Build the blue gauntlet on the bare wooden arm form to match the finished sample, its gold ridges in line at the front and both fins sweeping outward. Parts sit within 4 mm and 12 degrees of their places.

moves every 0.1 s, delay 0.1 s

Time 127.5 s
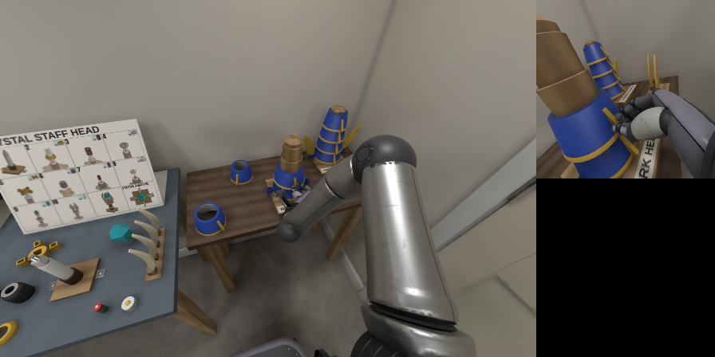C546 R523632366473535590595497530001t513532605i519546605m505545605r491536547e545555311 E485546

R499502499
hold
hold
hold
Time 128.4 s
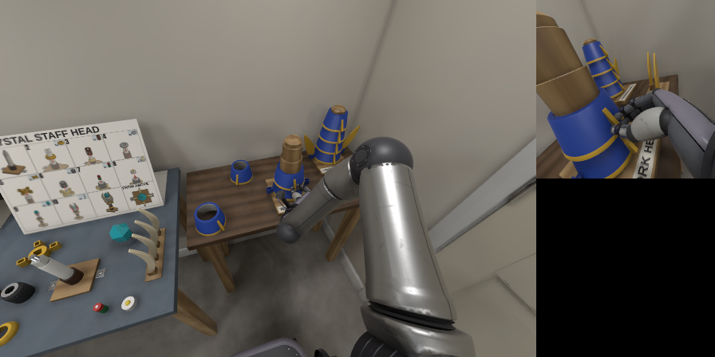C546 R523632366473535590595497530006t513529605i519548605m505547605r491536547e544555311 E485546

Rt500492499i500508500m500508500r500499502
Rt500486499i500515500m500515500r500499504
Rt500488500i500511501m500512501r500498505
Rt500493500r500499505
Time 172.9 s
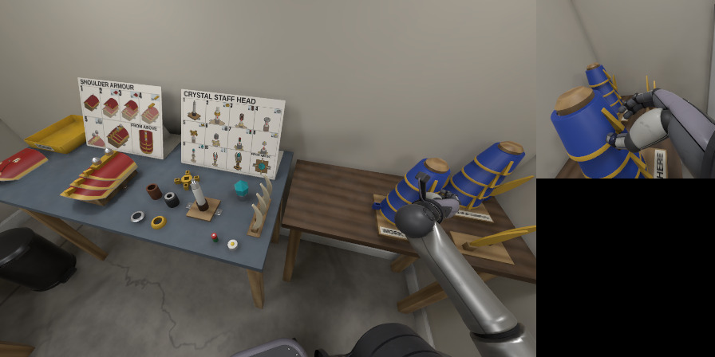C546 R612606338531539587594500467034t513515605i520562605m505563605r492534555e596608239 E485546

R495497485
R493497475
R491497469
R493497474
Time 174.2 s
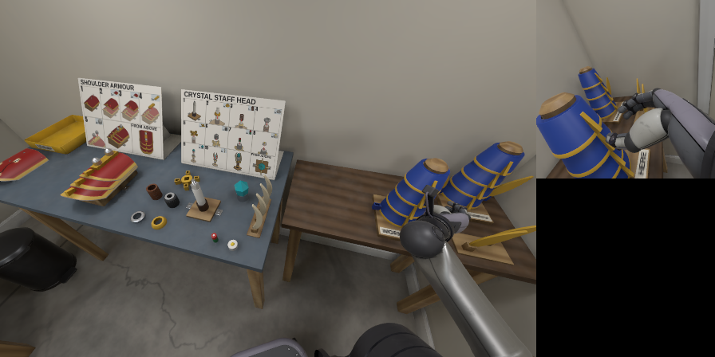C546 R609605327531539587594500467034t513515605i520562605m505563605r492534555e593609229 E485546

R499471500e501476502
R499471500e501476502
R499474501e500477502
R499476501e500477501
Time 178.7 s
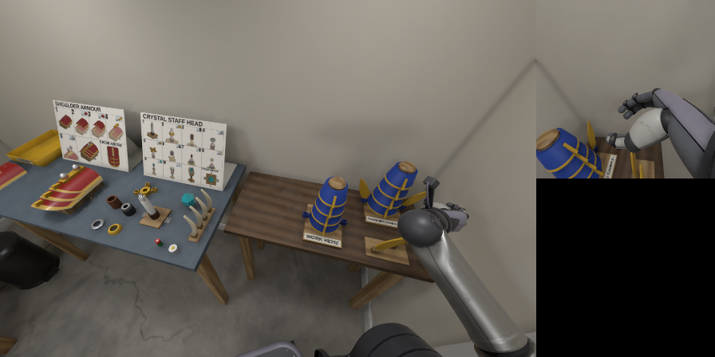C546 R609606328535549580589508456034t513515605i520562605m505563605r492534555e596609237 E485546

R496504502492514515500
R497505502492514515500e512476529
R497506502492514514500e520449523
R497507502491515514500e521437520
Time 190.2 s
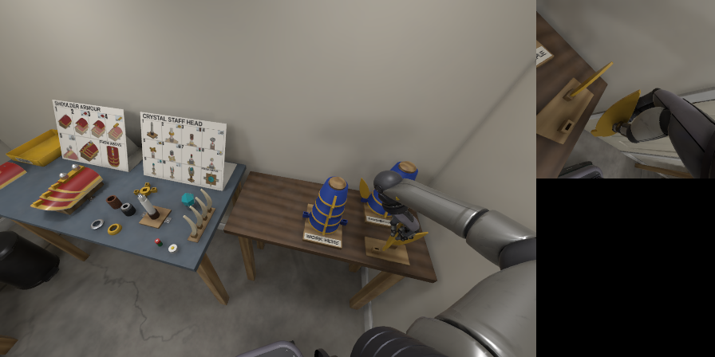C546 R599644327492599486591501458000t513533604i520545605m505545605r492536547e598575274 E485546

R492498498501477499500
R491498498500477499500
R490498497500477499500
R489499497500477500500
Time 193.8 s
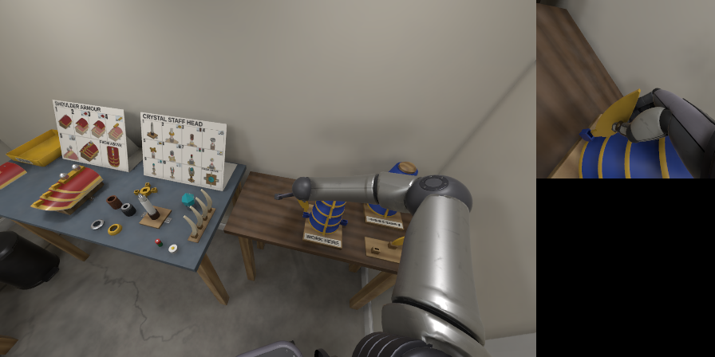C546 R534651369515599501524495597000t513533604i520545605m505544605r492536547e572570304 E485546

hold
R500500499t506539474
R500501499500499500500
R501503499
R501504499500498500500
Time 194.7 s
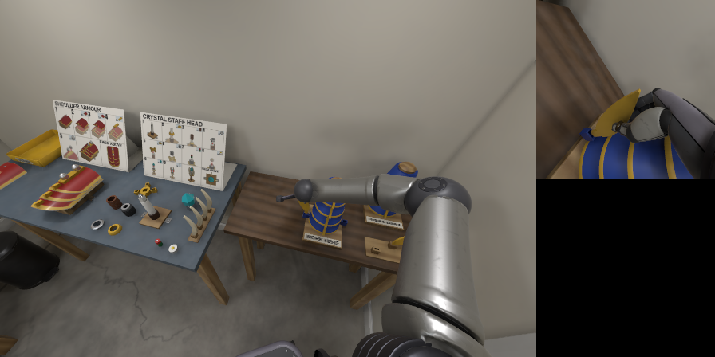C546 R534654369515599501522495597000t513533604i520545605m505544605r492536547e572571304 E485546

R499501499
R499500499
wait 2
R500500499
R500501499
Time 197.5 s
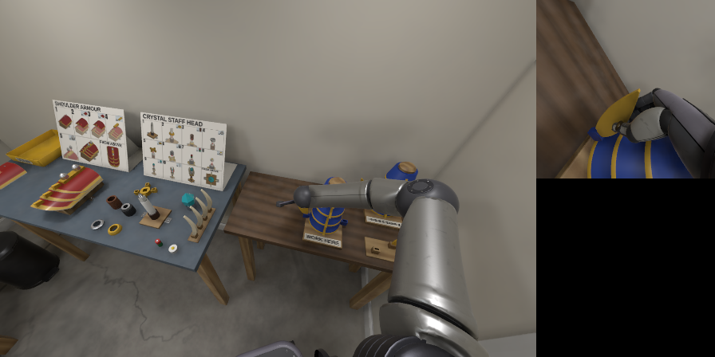C546 R534660369515599501521495598000t513533604i520545605m505544605r492536547e570574305 E485546

hold
R499500499
hold
hold
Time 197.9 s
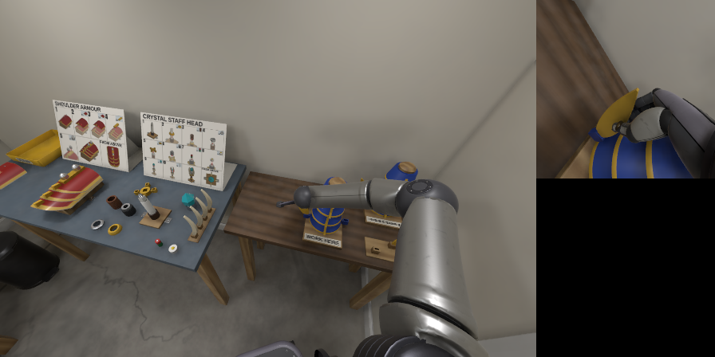C546 R535661369515599501521495598000t513533604i520545605m505544605r492536547e570574305 E485546

hold
hold
R500500500
hold
hold
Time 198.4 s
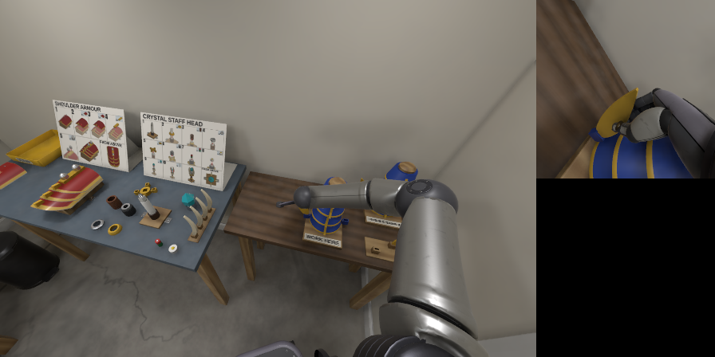C546 R535661369515599501521495598000t513533604i520545605m505544605r492536547e570574305 E485546

R499500499
hold
hold
R499499499
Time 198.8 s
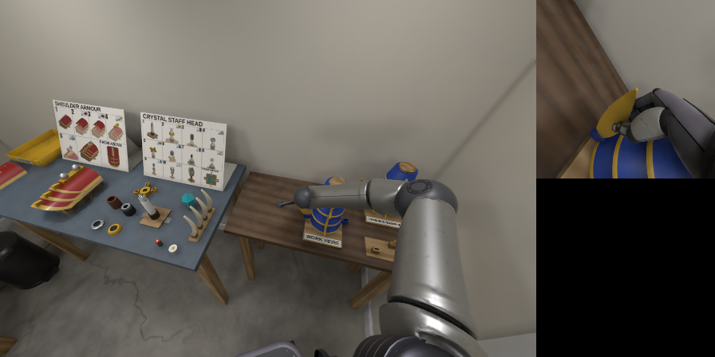C546 R535661369515599501521495598000t513533604i520545605m505544605r492536547e570574305 E485546

R498498500
R498496500
R497496500
Rt505539474
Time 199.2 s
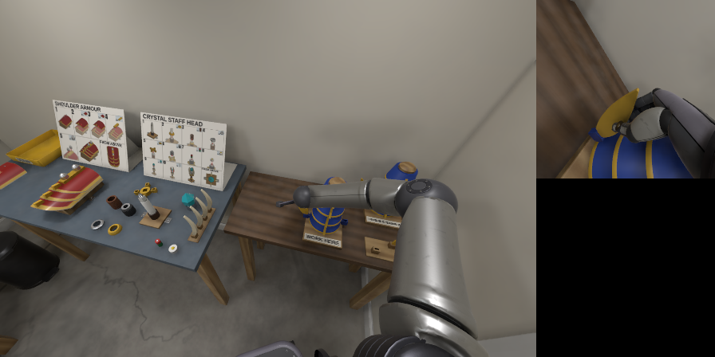C546 R534660369515599501521495598000t513533604i520545605m505544605r492536547e570574305 E485546

hold
hold
R499498499
R499497499
hold
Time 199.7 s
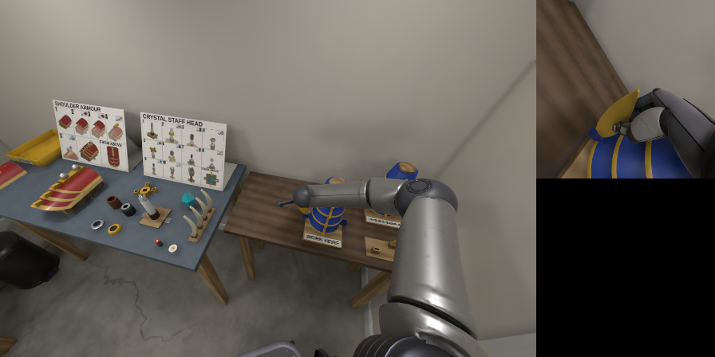C546 R534660369515599501521495598000t513533604i520545605m505544605r492536547e570573305 E485546

R500497499
hold
hold
hold
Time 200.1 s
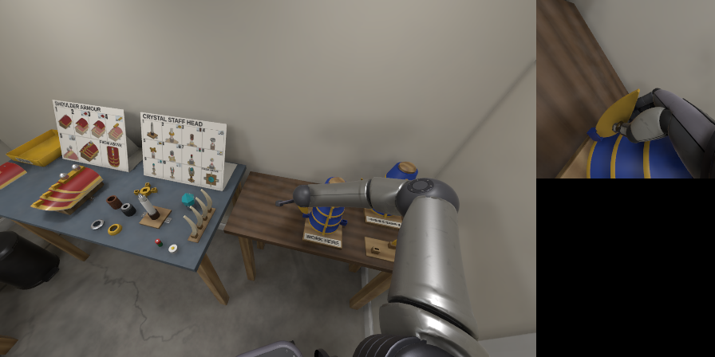C546 R534659369515599501521495598000t513533604i520545605m505544605r492536547e570573305 E485546

hold
R499500500e502504499
R499501499
R499502499
hold
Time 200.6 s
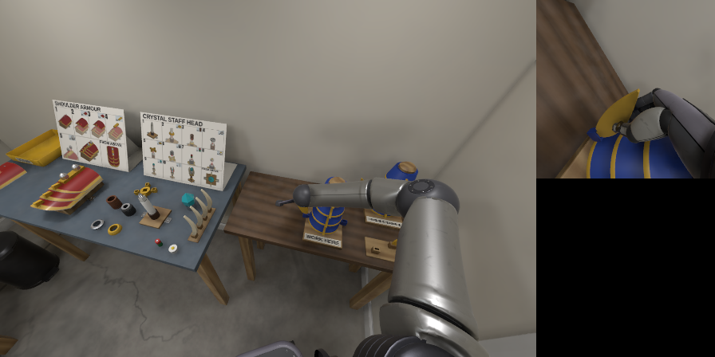C546 R534659369515599501521496598000t513533604i520545605m505544605r492536547e570574305 E485546

hold
hold
hold
Rt502522490i497489495m499489494
Rt501500500i500499500m500499500
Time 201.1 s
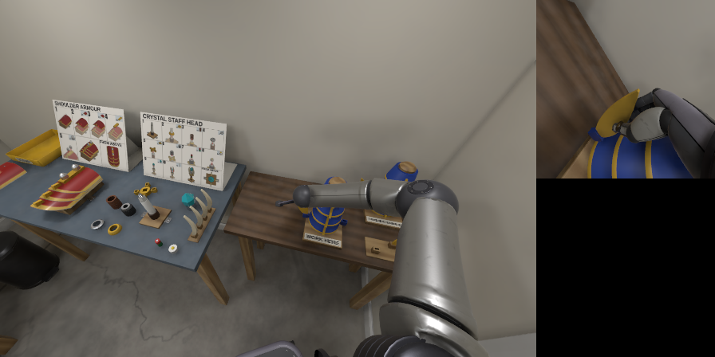C546 R534660369515599501521495598000t513533604i520545605m506544605r492536547e570574305 E485546

Rt500499500i500502500m500501500
Rt500498500i500503500m500503500
Rt500498499i500504499m500504499
Rt500493500i500508500m500509500r500499502
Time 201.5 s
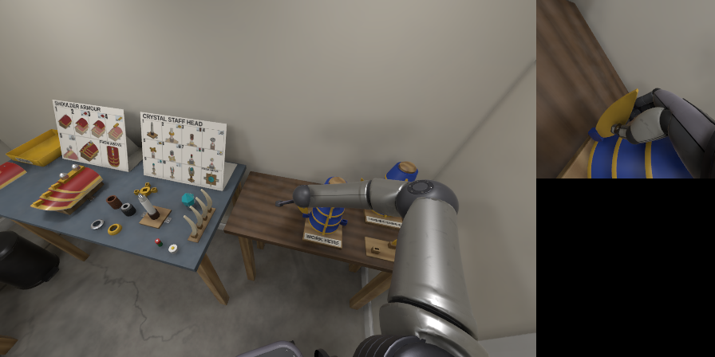C546 R534660369515599501521495598006t513529604i520548605m506548605r492536547e570574305 E485546

Rt500485500i500515500m499516500r500498505
Rt500488500m499513500r500498506
Rr500499505
Rr500500504
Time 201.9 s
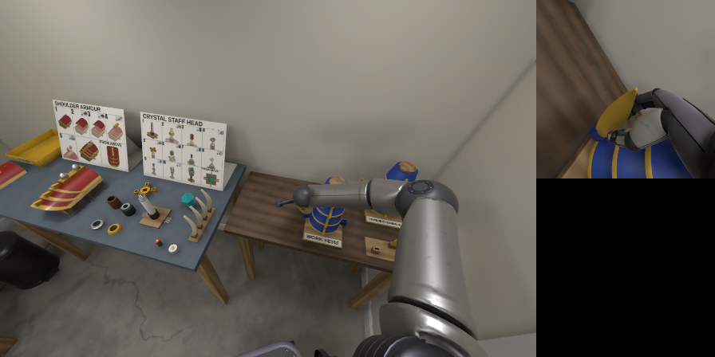C546 R534660369515599501521495598032t513517604i520562605m505562605r492534552e570574305 E485546

Rr500500503
hold
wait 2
R499496499
R499490499
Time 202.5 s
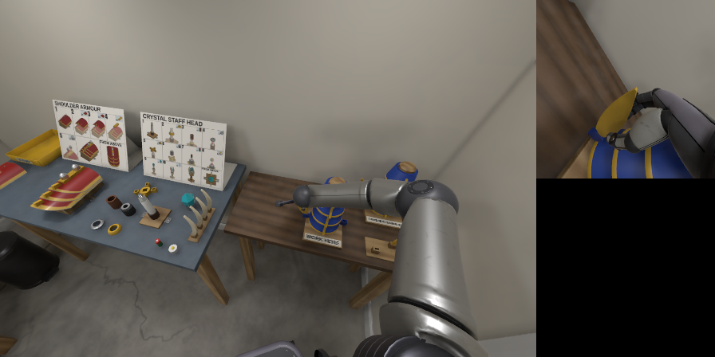C546 R534659369515599501521495598034t513516604i520563605m505563605r492534555e570574305 E485546

R498483499
R497476500
R497471500
R497468500
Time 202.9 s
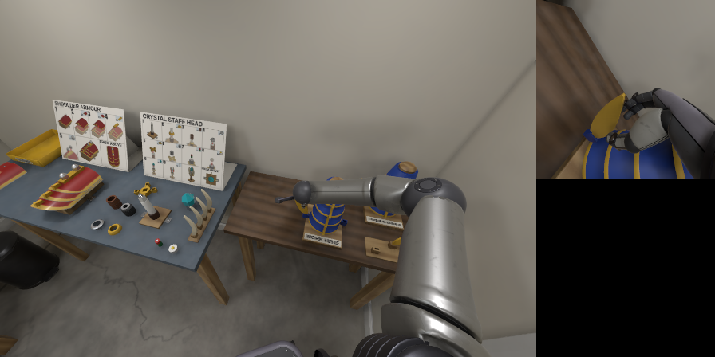C546 R533652369515599501521495598034t513516604i520563605m505563605r492534555e572571304 E485546

R497468500
R498471499
R498476499
R499482499
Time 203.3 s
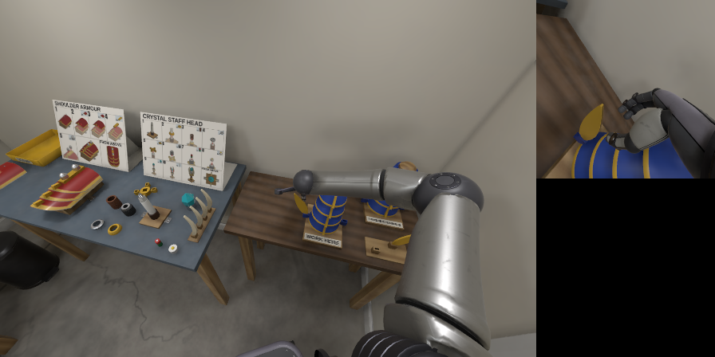C546 R533642370515599502521495598034t513516604i520563605m505563605r492534555e574566302 E485546

R498488500
R499493500
hold
hold
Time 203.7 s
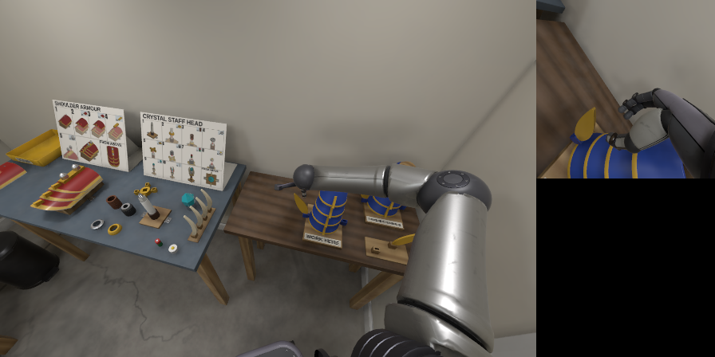C546 R532639370515599501521495598034t513516604i520563605m505563605r492534555e574565301 E485546

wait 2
Re492486502
R498500499e484475504
Re478466505
Re474466504
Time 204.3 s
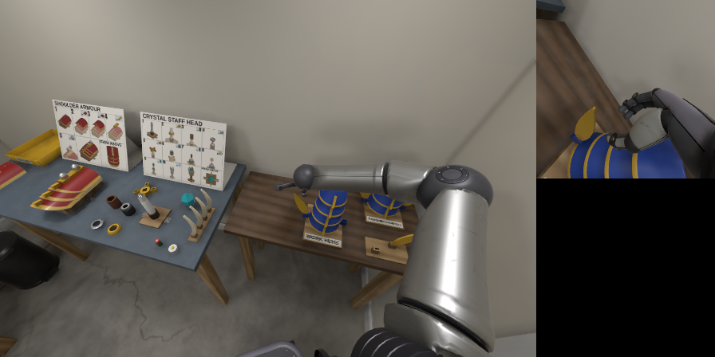C546 R532639370515599501521495598034t513516604i520563605m505563605r492534555e570558303 E485546

R500498499e470466504
Re466467503
Re462468502
Re458471501
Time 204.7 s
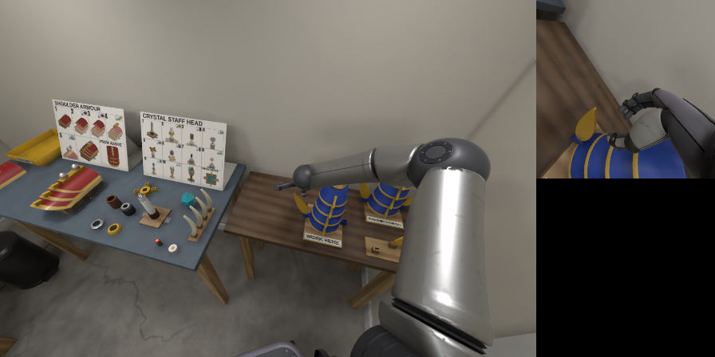C546 R532640370515599501521495598034t513516604i520563605m505563605r492534555e559546304 E485546

Re455475500
Re452478499
Re450483498
Re448487497
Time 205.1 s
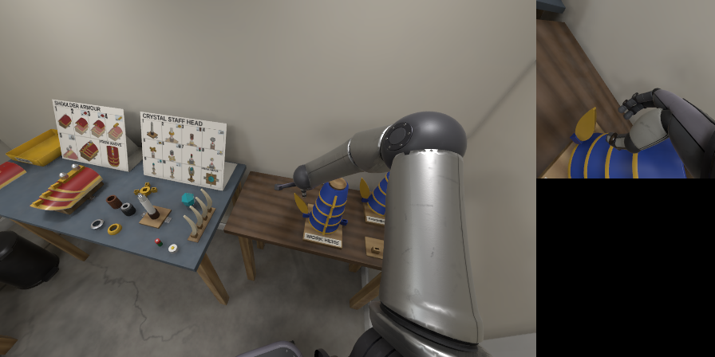C546 R532639370515599501521495598034t513516604i520563605m505563605r492534555e543538304 E485546

Re448492496
R498498496e455494494
R495497487
R492495476
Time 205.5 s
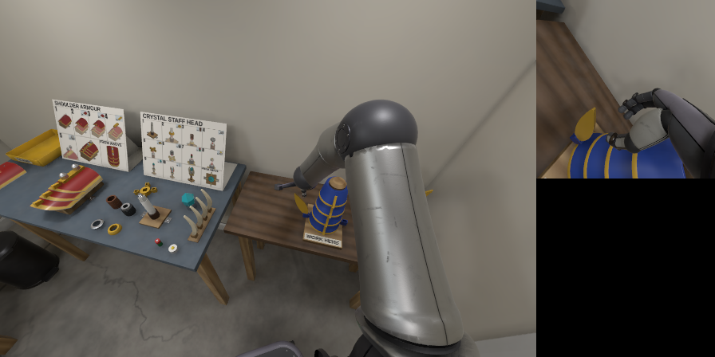C546 R532639369515599501521495598034t513516604i520563605m505563605r492534555e528536302 E485546

R490494464500501501500
R489494454
R491495446500500502500
R500496444500500502500
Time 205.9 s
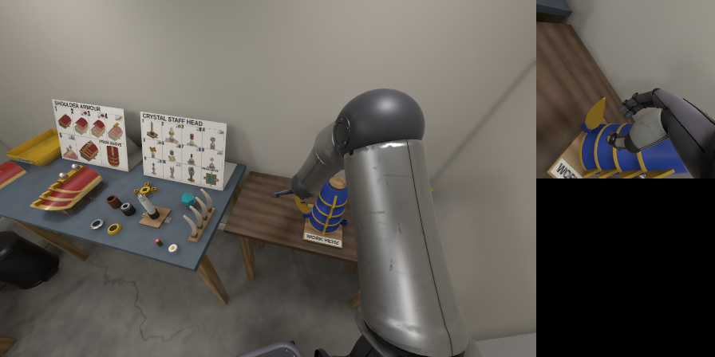C546 R529637357514599502522495597034t513516604i520563605m505563605r492534555e531529297 E485546

R515497446499500503500
R532498452
R544499460499500503500
R552500469500500503500
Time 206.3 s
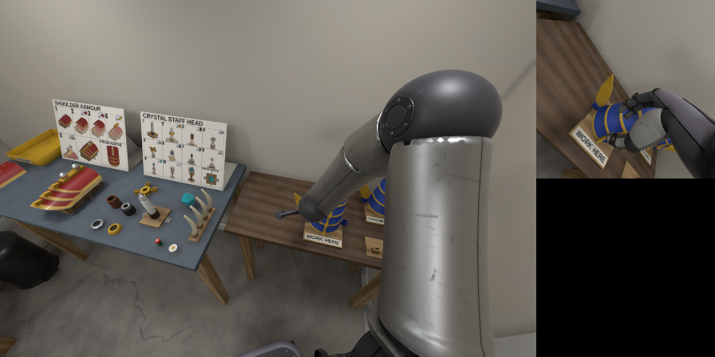C546 R535636339511599501522496597034t513516604i520563605m505563605r492534555e546524292 E485546

R556500478500501503500
R557501484500501502500
R558502486500501502500
R558503487500500502500
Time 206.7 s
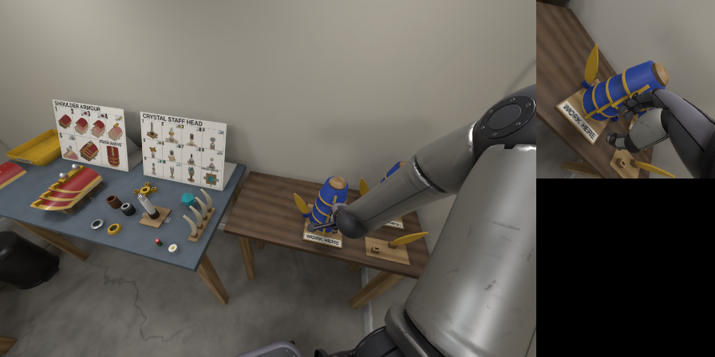C546 R554637331507600502523497597034t513516604i520563605m505563605r492534555e565525283 E485546

R559503488500500502500e537506472
R560503490499500502500e527505476
R560502492499501502500e524506478
R560502496500501502500e523509480
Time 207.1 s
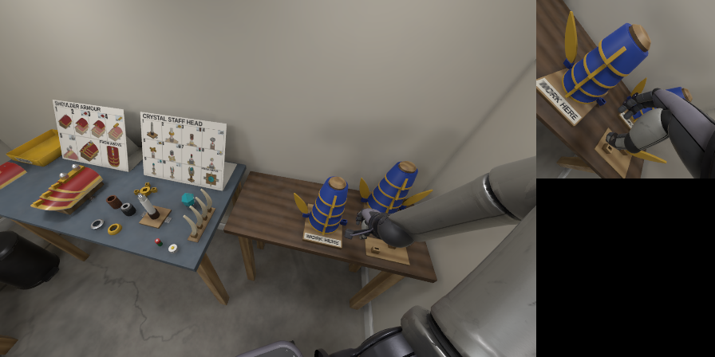C546 R575638328504600501523498597034t513516604i520563605m505563605r492534555e577527274 E485546

R560502501500501502500e520511487
R558502504500500502500e516513494
R553502507499500502500e513514498
R548502509500500502500
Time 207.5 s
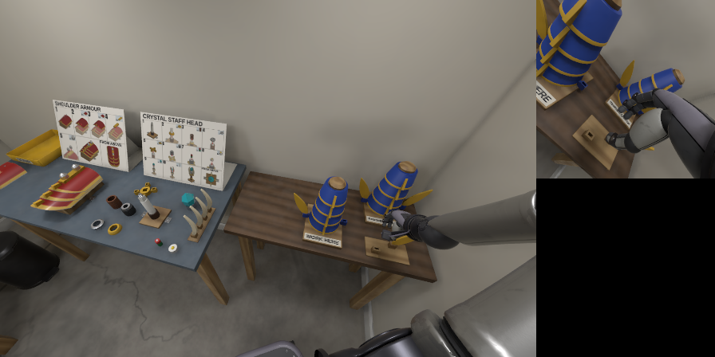C546 R596639328500600502523498597034t513516604i520563605m505563605r492534555e583531270 E485546

R545502510
R544503509500501501500e509517509
R542505508500501501500e498515525
R538507507e491515536
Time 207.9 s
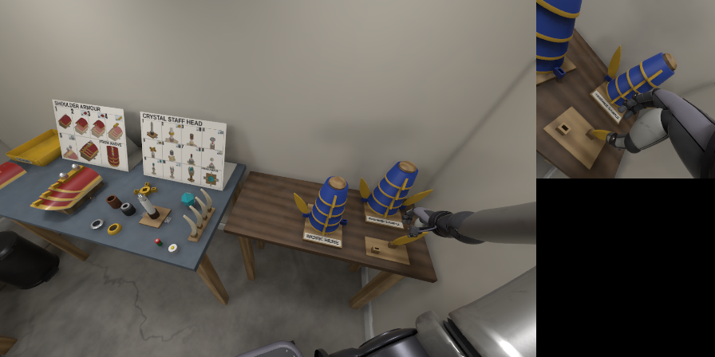C546 R612640331498600502524499597034t513516604i520563605m505563605r492534555e586537272 E485546

R532508507499500501500
R525508505
R518506503500500501500
R509503501
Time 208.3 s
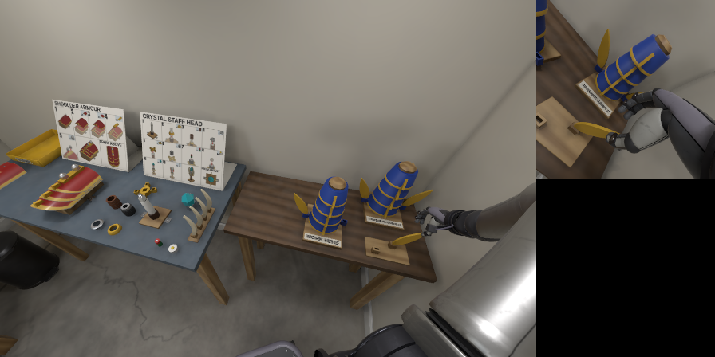C546 R624643333497600500524500597034t513516604i520563605m505563605r492534555e585543281 E485546

hold
hold
R499499500
hold
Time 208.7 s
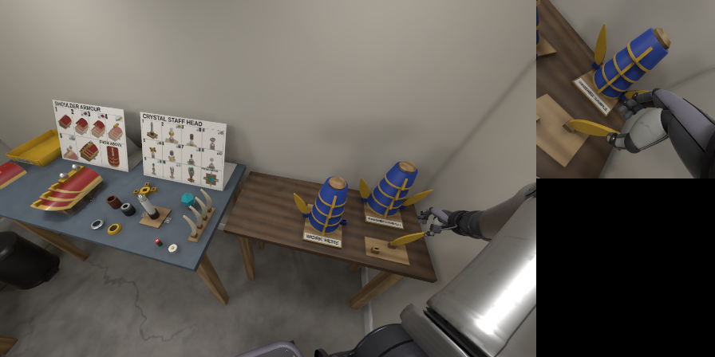C546 R625644333497600501524500597034t513516604i520563605m505563605r492534555e585544281 E485546

R500500500
R501503500
R502506499
R502511499500501500500
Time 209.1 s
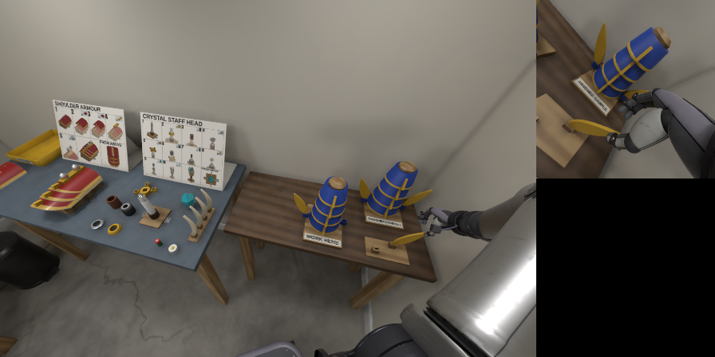C546 R626645333497600501524500597034t513516604i520563605m505563605r492534555e586545282 E485546

R502514499
R501516500
R500516500500500499500
R499515499
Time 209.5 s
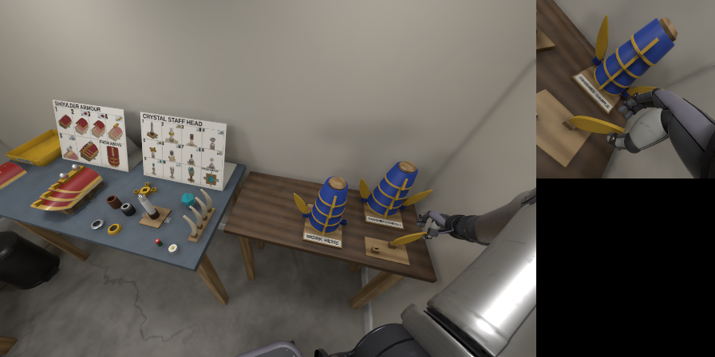C546 R627651333497600501525500597034t513516604i520563605m505563605r492534555e588549281 E485546

R498512499
R499509499
R499506499
hold
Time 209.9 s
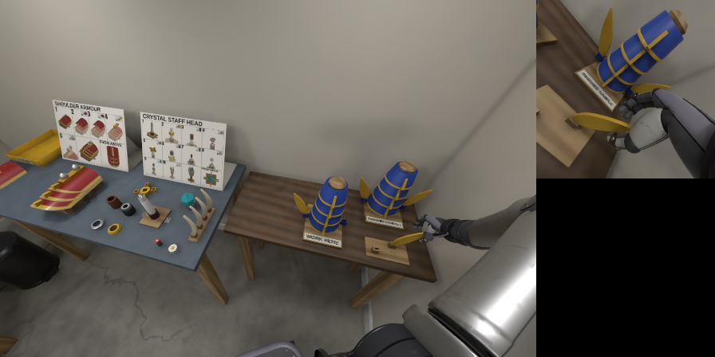C546 R627655333497600501525500597034t513516604i520563605m505563605r492534555e590552281 E485546

hold
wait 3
R499501500
R500503500
hold
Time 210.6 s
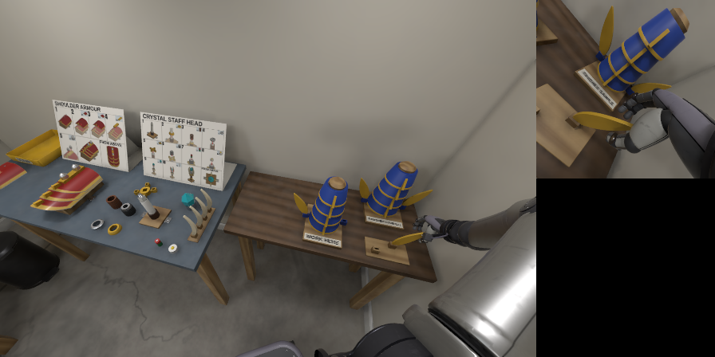C546 R627655333497600501525500597034t513516604i520563605m505563605r492534555e590553280 E485546

hold
hold
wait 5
Rt500505500i499496500m500495500
hold
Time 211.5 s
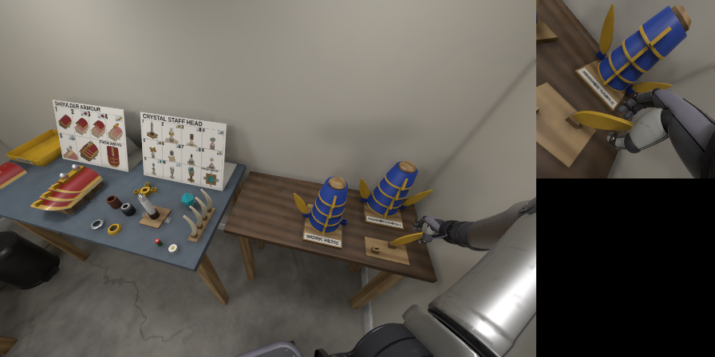C546 R627656333497600501525500597033t513517604i520562605m505562605r492534555e591553280 E485546

Ri500496500
Rt500504500i500496500m500495500
Ri500496500m500495500
Rt500503500i500496500
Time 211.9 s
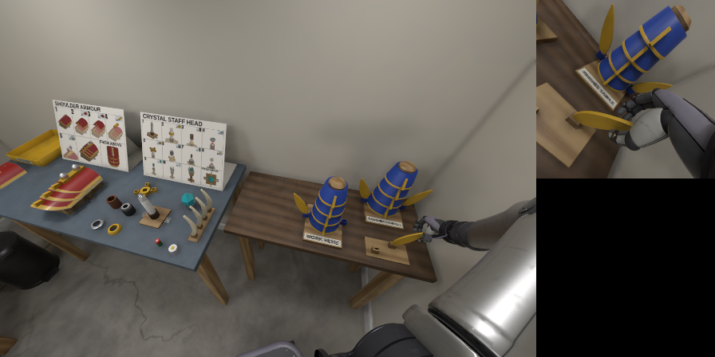C546 R627656333497600501525500597021t513522604i520557605m505555605r492534555e591553280 E485546

Rt500503500i500496500m500495500
Rt500503500i500496500m500495500
Rt500504500i500496500m500495500
Rt500504500i500496500m500495500
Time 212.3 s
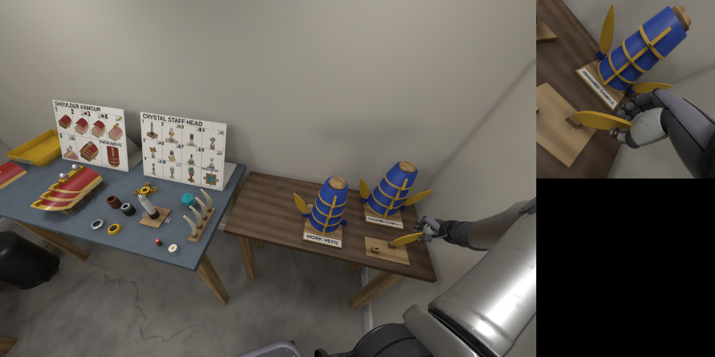C546 R627656333497600501525500597013t513525604i520552605m505549605r492534555e591553280 E485546

Rt500504500i500496500m500495500
Rt499504500i500495500m500495500
Rt499504500i500495500m500495500
Rt500499500i500495500m501500500
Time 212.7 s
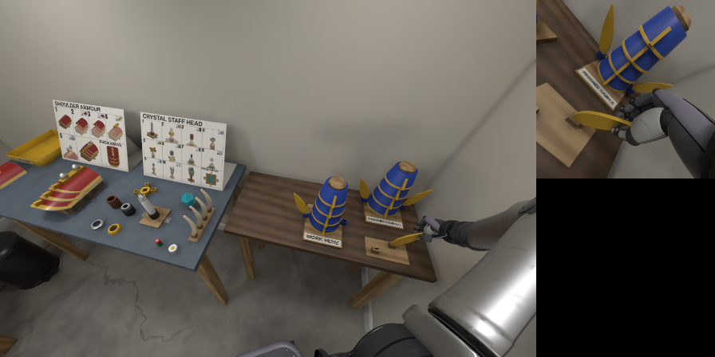C546 R627656333497600501525500597004t513529605i520547605m505545606r492534555e591553280 E485546

Rt500499500i500495500
Rt502517494i498494497m499492495r500500499
Rt504533484i496487493m498484491r500500497
Rt506541474i495482489m498480487
